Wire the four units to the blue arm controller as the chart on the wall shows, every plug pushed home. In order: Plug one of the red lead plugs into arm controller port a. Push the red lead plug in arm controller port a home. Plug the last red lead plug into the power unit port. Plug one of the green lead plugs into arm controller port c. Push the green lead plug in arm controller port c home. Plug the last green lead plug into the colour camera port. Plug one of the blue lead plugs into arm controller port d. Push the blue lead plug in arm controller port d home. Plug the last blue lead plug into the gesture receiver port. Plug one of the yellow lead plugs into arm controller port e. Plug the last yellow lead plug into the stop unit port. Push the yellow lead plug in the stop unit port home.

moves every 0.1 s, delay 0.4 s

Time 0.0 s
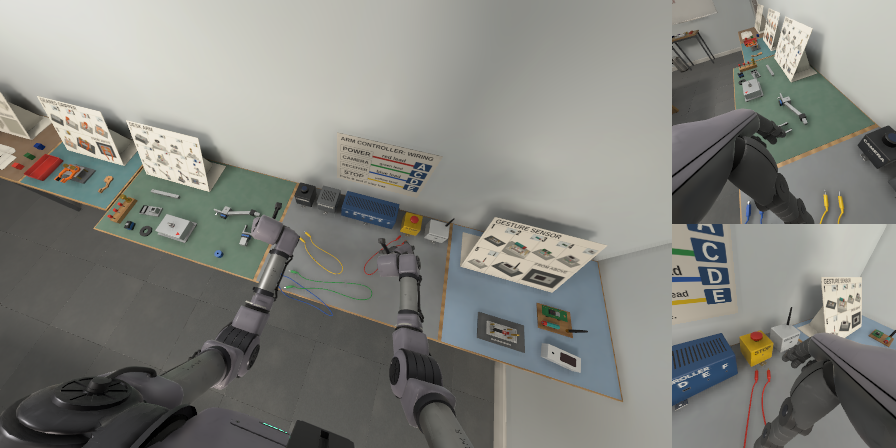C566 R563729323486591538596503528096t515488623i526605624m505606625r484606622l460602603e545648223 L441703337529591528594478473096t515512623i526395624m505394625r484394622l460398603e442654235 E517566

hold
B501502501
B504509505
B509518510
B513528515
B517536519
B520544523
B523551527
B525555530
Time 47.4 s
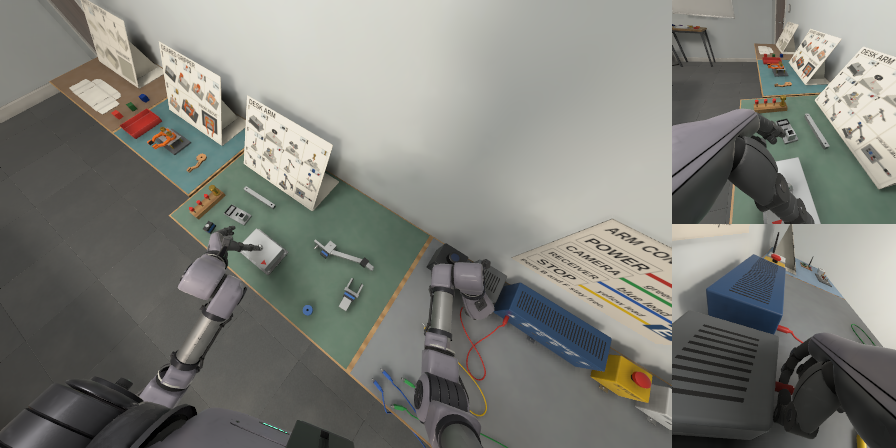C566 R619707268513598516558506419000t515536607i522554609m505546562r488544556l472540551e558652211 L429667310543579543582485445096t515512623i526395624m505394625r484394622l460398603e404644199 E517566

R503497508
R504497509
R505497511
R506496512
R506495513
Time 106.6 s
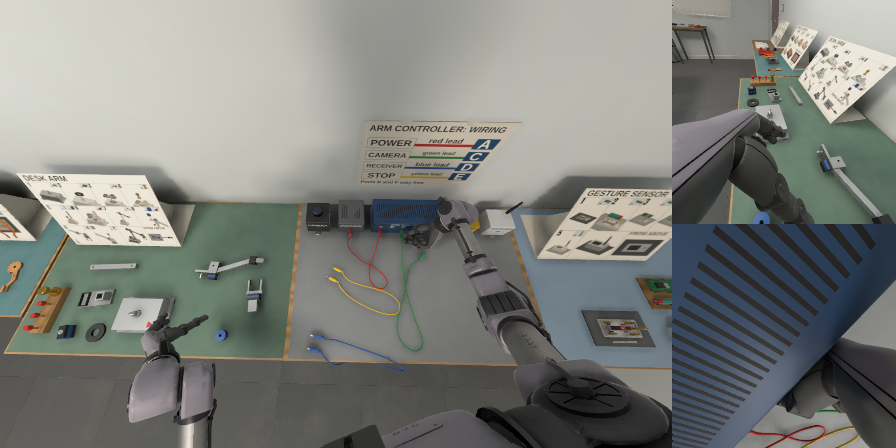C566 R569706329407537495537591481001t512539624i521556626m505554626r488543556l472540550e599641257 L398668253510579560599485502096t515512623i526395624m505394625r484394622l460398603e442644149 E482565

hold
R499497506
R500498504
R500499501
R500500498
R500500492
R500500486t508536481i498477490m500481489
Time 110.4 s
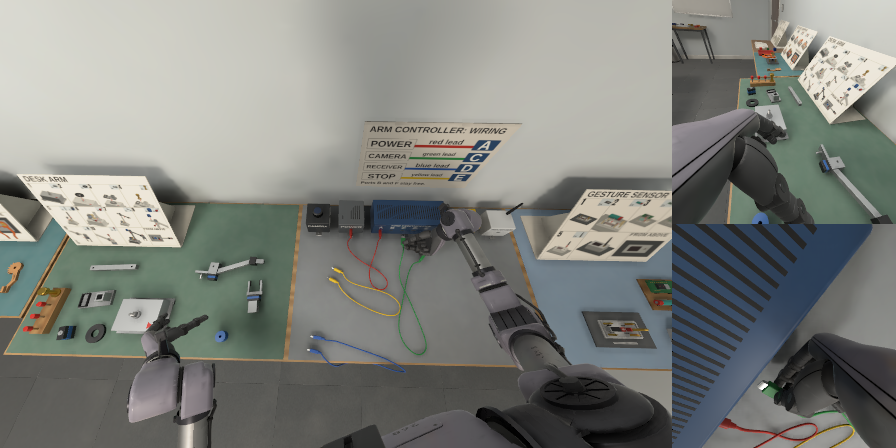C566 R569705322408539497539590482001t513539624i521556627m505554626r488543556l472540550e604641247 L398668254510579560599485502096t515512623i526395624m505394625r484394622l460398603e442644149 E482565

R506498492502499489500
R509498486503498482500
R511497482503498476500
R512497481504498473500t507536481i498477490m500481489
R513497481505498472500t508540477i498475488m500479487
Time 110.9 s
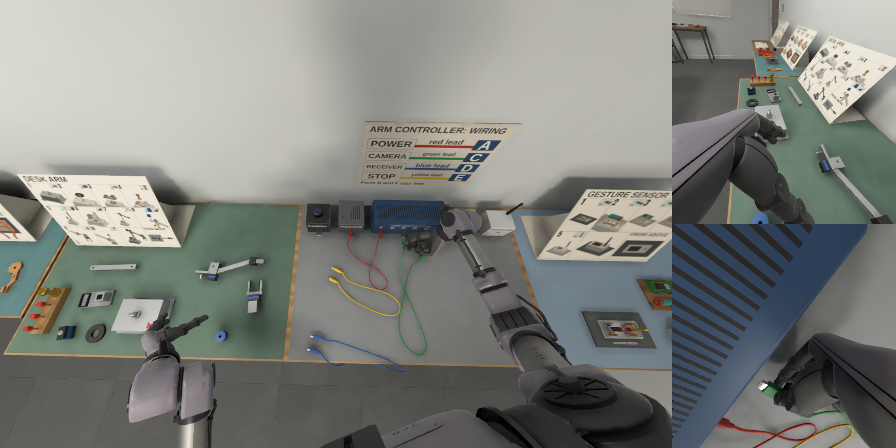C566 R570705322409542497541589483001t513539624i521556627m505554626r488543556l472540550e605641246 L398668254510579560599485502096t515512623i526395624m505394625r484394622l460398603e442644149 E482565

R513497480504498472500t509543474i498473487m500477486
R513498479504498472500
R512498480504498472500
R512499479504498472500
R512499479504498472500
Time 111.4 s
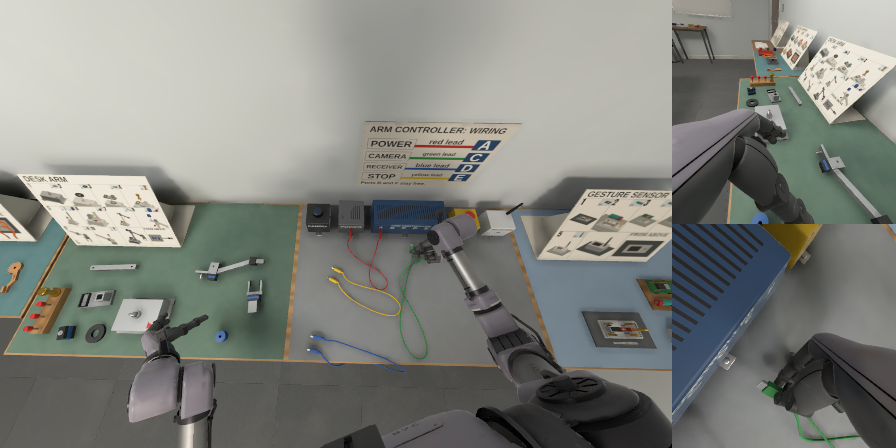C566 R577704314434575498575566490001t513539624i521556627m505554626r488543556l472540550e601646234 L398668254510579560599485502096t515512623i526395624m505394625r484394622l460398603e442645149 E482565

R512500478504498471500
R512501479505497470500
R511502480504497472500
R509506483503498477500
R506511489503499484500
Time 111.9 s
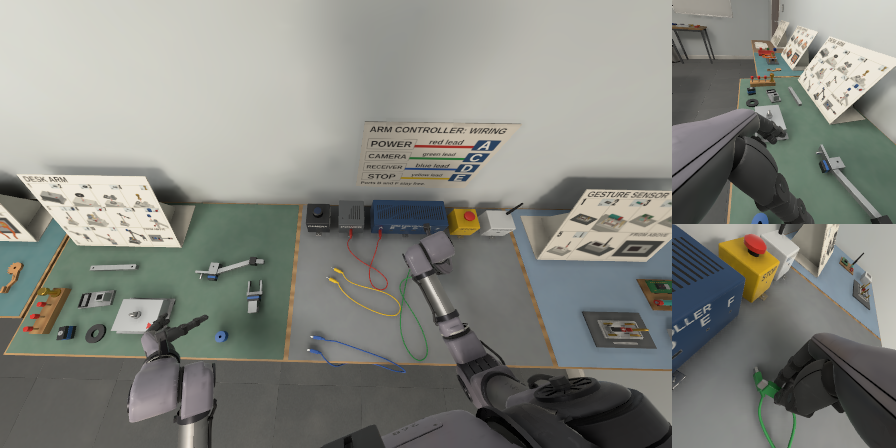C566 R586704303478598503598522497001t513539624i521556627m505554626r488543556l472540550e583653221 L398668254510579560599485503096t515512623i526395624m505394625r484394622l460398603e442645149 E482565

R503514494502499491500t508540477i498474488m500479487
R501513497t506534483i498478490m500482489
R501508499t506532484i498479491m500483490
hold
hold
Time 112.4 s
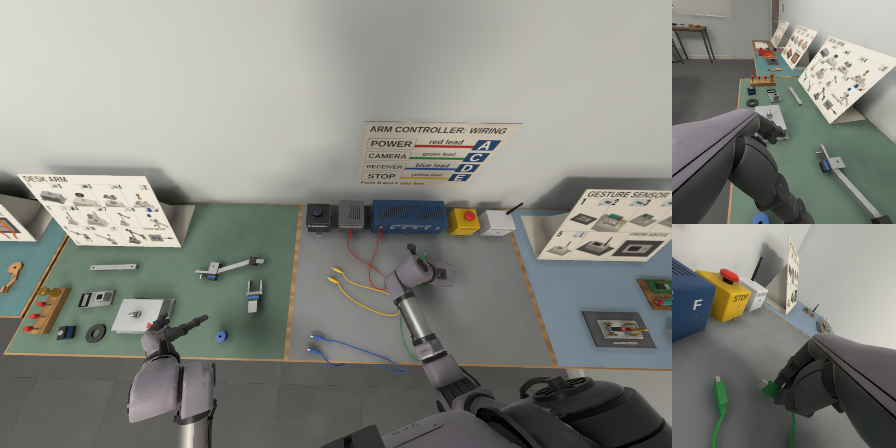C566 R593706294521597510598479500001t513539624i521556627m505553626r488543556l472540550e571654210 L398668254510579560599485503096t515512623i526395624m505394625r484394622l460398603e442645149 E482565

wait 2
Rt506532485
Rt504522490i499487494m500490493r500499502l500499502
Rt503503498i500502499m500503498r500499505l501498505
Rt502490500i501509499m500512499r500496508l500498505
Rt501487500i501513500m500513500r500498507l500499505
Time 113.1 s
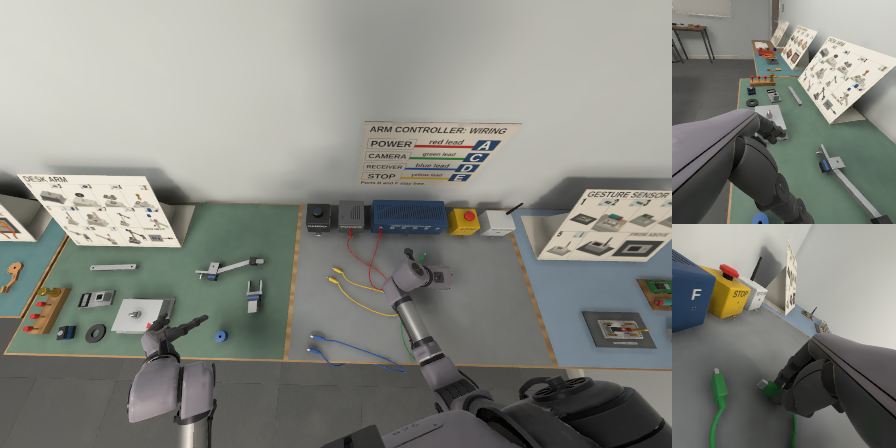C566 R593709294524597511597476501001t513539624i521556627m505554626r488543556l472540550e570654209 L398668254510579560599485502096t515512623i526395624m505394625r484394622l460398603e442644149 E482565

Rt500486501i501509499m500513501r500499505l500499505
Rt500493500i500504499m500505500r500501503
Rt500499500i500499499m500501500
Rr500500501
Rm500499500
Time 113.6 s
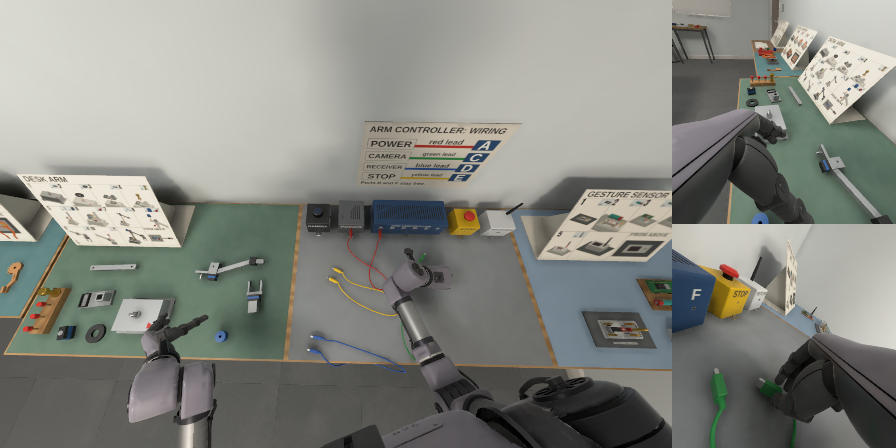C566 R593709294524597511597476501016t515532624i522564626m505563625r489539563l473538556e570654209 L398668254510579560599485502096t515512623i526395624m505394625r484394622l460398603e442644149 E482565

hold
R500494501
R499487499501500499500
R499484491507498499500
R499486480514497500500
R500492469521495500500
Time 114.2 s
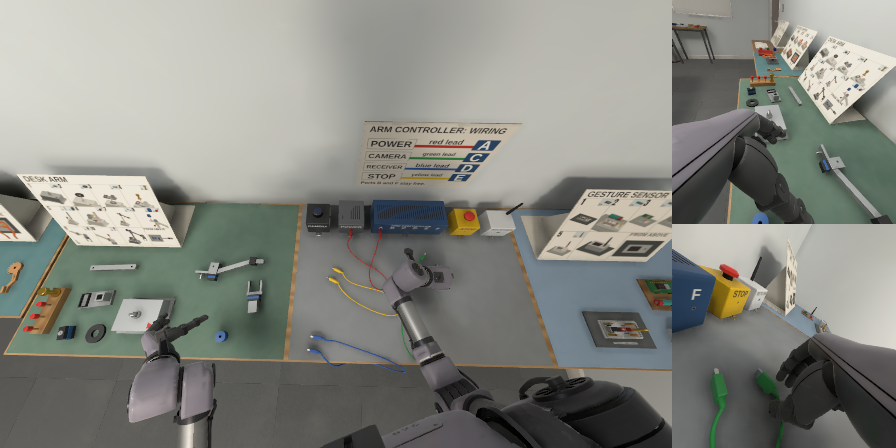C566 R593709294524597511597476501026t515527624i522567625m505567625r489540566l473537559e570654209 L398668254510579560599485502096t515512623i526395624m505394625r484394622l460398603e442644149 E482565

R500498466524494500500
R500501471521494500500
R500501480515496500500
R500501491509498500500
hold
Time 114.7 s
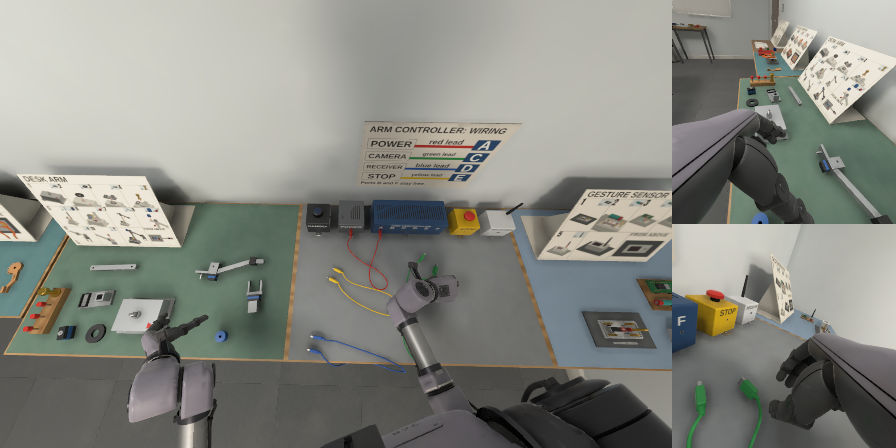C566 R593702286523591533597475500026t515527624i522567625m505567625r489540566l473537559e571651195 L398668254510579560599485502096t515512623i526395624m505394625r484394622l460398603e442644149 E482565

hold
R500500500
R501500499t500501500i500499500m500499500
R508498497499500499500t500504500
R518496495498501498500t501516496i499493499m500493498r500500498l500500498
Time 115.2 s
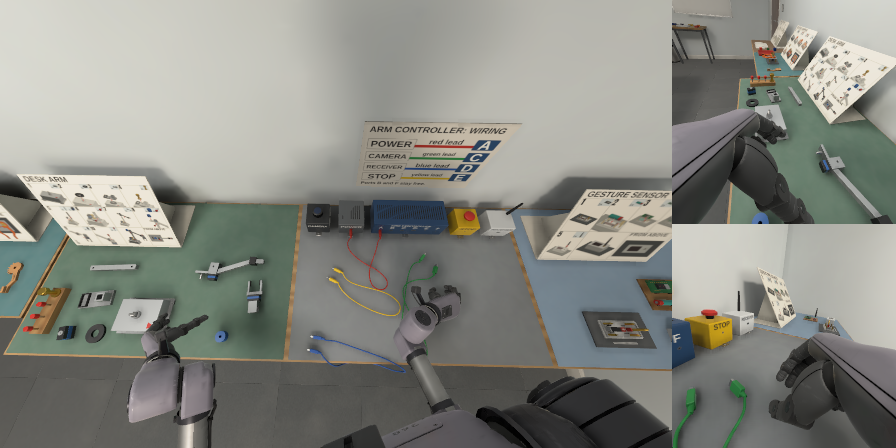C566 R593703279521583551597475500026t515527624i522567625m505567625r489540566l473537559e573644180 L398668254510579560599485502096t515512623i526395624m505394625r484394622l460398603e442644149 E482565

R534492490496502496500t500501500i500498500m500498500r500499500l500501500
R547490486495503494500t501510497i500494499m500494498r500500499l500500499
R556490483495503492500t500493502i500502501m500502501r500500501l500500501
R559491482494504492500
R561495482494504492500
R562499482494504491500
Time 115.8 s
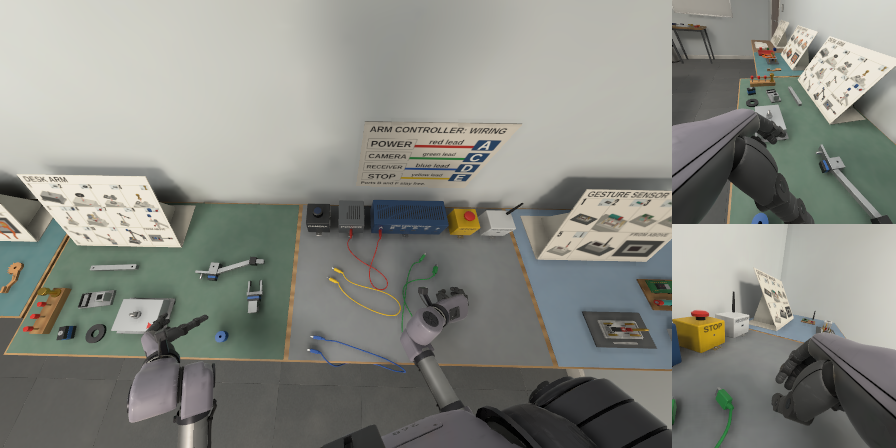C566 R600701277524584548596473500011t515536622i522563625m505563624r489540565l473538558e581642179 L398668254510579560599485502096t515512623i526395624m505394625r484394622l460398603e442644149 E482565

R558503483494504491500
R554505484494504492500
R540505488495503494500
R525503492
R511502496499501499500
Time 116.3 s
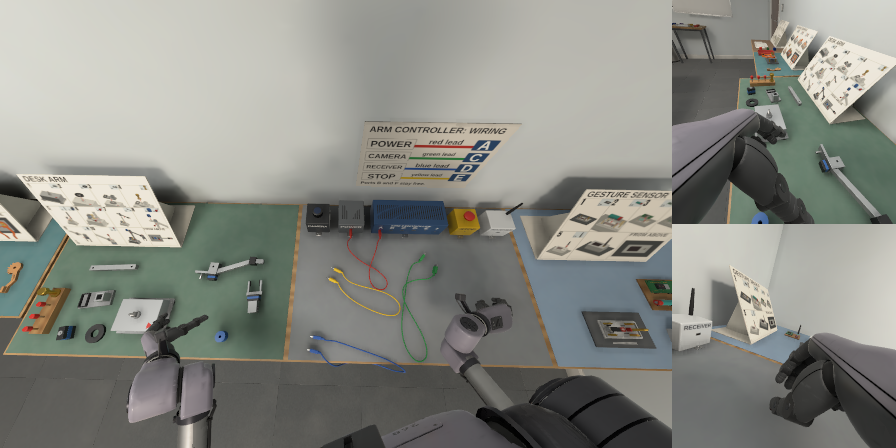C566 R632698267538584538591459498020t515530624i522564626m505564625r489540566l473538559e608631180 L398668254511579560599485502096t515512623i526395624m505394625r484394622l460398603e442644148 E482565

hold
hold
hold
hold
hold
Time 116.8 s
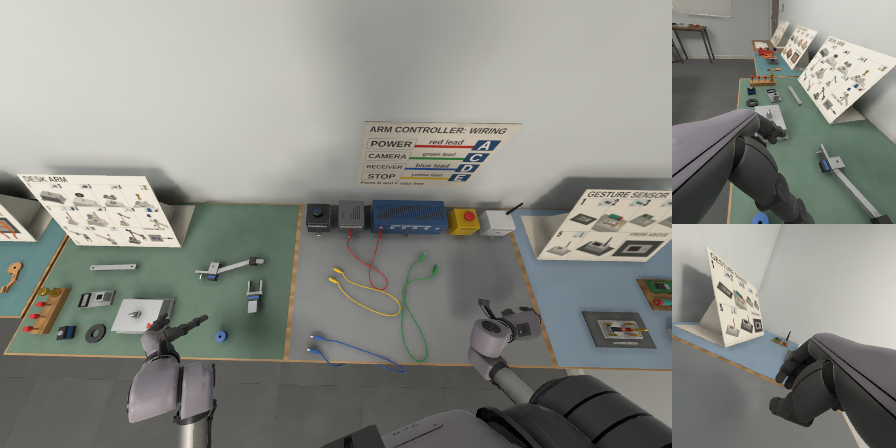C566 R651699261547583531587452497020t515530624i522564626m505564625r489540566l473538559e620624185 L398668254510579560599485502096t515512623i526395624m505394625r484394622l460398603e442644149 E482565

B501502500
B505507500
B512513500
B520521500
B526528500
B531533500
R500500499 B536539500
